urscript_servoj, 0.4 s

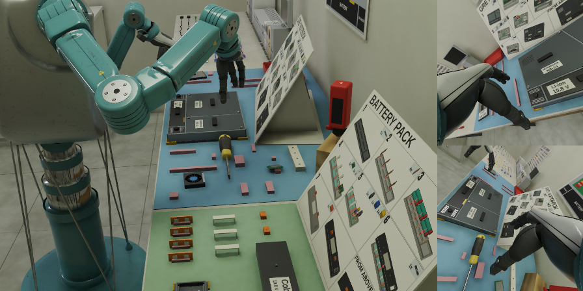R joints 28 64 -3 115 88 -82 -23, 439 -331 182, 0 0 -100, 62 78 0, 96, tips 15 -12 123, 21 106 124, 4 106 125. L joints 18 -5 -30 137 -18 -113 18, 399 96 110, 0 0 -100, -100 0 0, 96, tips 15 12 123, 21 -106 124, 4 -106 125. Torso joints 282. Base. Camera 31 -1435 624, 28 85 -45, 94 -34 -5
servoj([0.4967, 1.1135, -0.0596, 2.0050, 1.5391, -1.4296, -0.3939]) # right
rq_move(0) # right
set_thumb([0.015, -0.012, 0.123]) # right
set_index([0.021, 0.106, 0.124]) # right
set_middle([0.004, 0.106, 0.125]) # right
servoj([0.3073, -0.0794, -0.5223, 2.3891, -0.3220, -1.9752, 0.3131]) # left
rq_move(0) # left
set_thumb([0.015, 0.012, 0.123]) # left
set_index([0.021, -0.106, 0.124]) # left
set_middle([0.004, -0.106, 0.125]) # left
set_torso([0.282])
set_base([0.000, 0.000, 0.0000])

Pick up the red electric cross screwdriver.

servoj([0.4814, 1.1891, -0.0239, 2.0546, 1.5988, -1.3883, -0.3662]) # right
servoj([0.3247, -0.1249, -0.5274, 2.4392, -0.3808, -2.0196, 0.2560]) # left
set_torso([0.247])
set_base([0.000, 0.000, 0.0001])
